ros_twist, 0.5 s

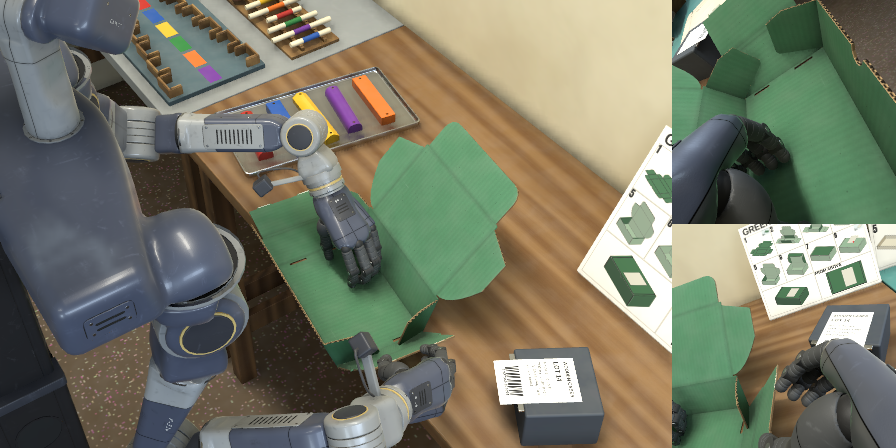R 350 -253 138, 29 78 -56, 93 -36 -3, 40, tips 15 19 125, 21 75 125, 4 75 125, -13 75 122, -28 77 109. L 428 36 17, 0 0 -100, -4 100 0, 58, tips 15 -9 124, 21 -82 125, 4 -83 125, -12 -85 122, -27 -87 109. Base. Camera -173 -942 1259, 37 61 -70, 84 -54 -3

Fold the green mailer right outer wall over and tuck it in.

right_twist: {linear: {x: -0.070, y: 0.032, z: -0.079}, angular: {x: 0.03, y: -0.07, z: -0.14}}
right_gripper: {position: 0.041}
right_thumb: {thumb_x: 0.000, thumb_y: 0.000, thumb_z: 0.000}
right_index: {index_x: 0.000, index_y: 0.000, index_z: 0.000}
right_middle: {middle_x: 0.000, middle_y: 0.000, middle_z: 0.000}
right_ring: {ring_x: 0.000, ring_y: 0.000, ring_z: 0.000}
right_little: {little_x: 0.000, little_y: 0.000, little_z: 0.000}
left_twist: {linear: {x: -0.001, y: 0.000, z: 0.000}, angular: {x: 0.00, y: 0.00, z: 0.00}}
left_gripper: {position: 0.058}
left_thumb: {thumb_x: 0.000, thumb_y: 0.000, thumb_z: 0.000}
left_index: {index_x: 0.000, index_y: 0.000, index_z: 0.000}
left_middle: {middle_x: 0.000, middle_y: 0.000, middle_z: 0.000}
left_ring: {ring_x: 0.000, ring_y: 0.000, ring_z: 0.000}
left_little: {little_x: 0.000, little_y: 0.000, little_z: 0.000}
cmd_vel: {linear: {x: 0.000, y: 0.000}, angular: {z: 0.000}}
